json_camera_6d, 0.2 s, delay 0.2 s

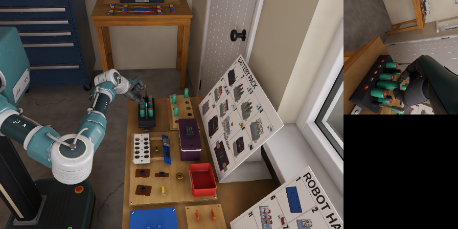R -126 -59 1076, 55 58 59, -9 -67 74, 4, tips 15 34 124, 16 61 125, 7 44 63, -10 43 56, -22 42 51. Camera 758, 2 -76 -65
{"arm": {"position": [-0.126, -0.059, 1.076], "rotation": [-0.828, 0.466, 0.313, -0.094, -0.665, 0.741], "gripper": 0.004, "thumb": [0.015, 0.034, 0.124], "index": [0.016, 0.061, 0.125], "middle": [0.007, 0.044, 0.063], "ring": [-0.010, 0.043, 0.056], "little": [-0.022, 0.042, 0.051]}}

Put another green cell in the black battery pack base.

{"arm": {"position": [-0.125, -0.055, 1.080], "rotation": [-0.828, 0.466, 0.313, -0.094, -0.665, 0.741], "gripper": 0.000, "thumb": [0.017, 0.051, 0.119], "index": [0.018, 0.045, 0.119], "middle": [0.007, 0.044, 0.063], "ring": [-0.011, 0.043, 0.056], "little": [-0.021, 0.042, 0.051]}}
